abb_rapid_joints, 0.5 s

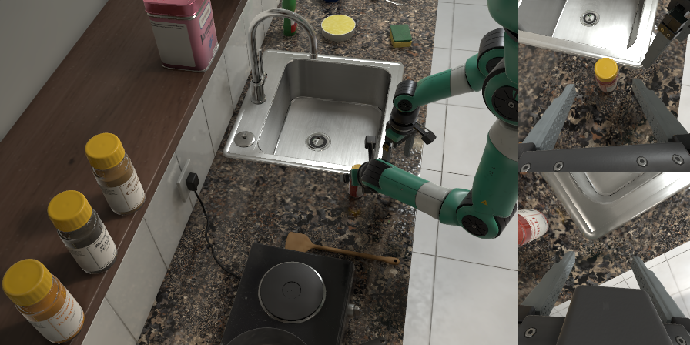R joints -31 40 15 0 -55 31, 336 3 72, 0 0 -100, 0 -100 0, 80. L joints 10 -9 90 -148 56 -57, 335 150 126, 52 -36 -78, -57 -82 0, 80. Torso joints 604. Base. Camera -239 828 1224, 54 -34 -77, -62 -78 -8
T_ROB_R: MoveAbsJ [-31.1,39.7,15.3,0.0,-54.9,31.1], vmax, fine, tool0;
T_ROB_R: g_MoveTo 80.0;
T_ROB_L: MoveAbsJ [10.0,-9.0,90.1,-147.9,55.7,-56.9], vmax, fine, tool0;
T_ROB_L: g_MoveTo 80.0;
Set_torso [603.9];
Set_base [0.0,0.0,0.0];

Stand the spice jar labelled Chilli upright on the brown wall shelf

T_ROB_L: MoveAbsJ [5.2,2.6,59.8,-138.9,39.2,-69.2], vmax, fine, tool0;
Set_base [0.0,-0.1,0.0];
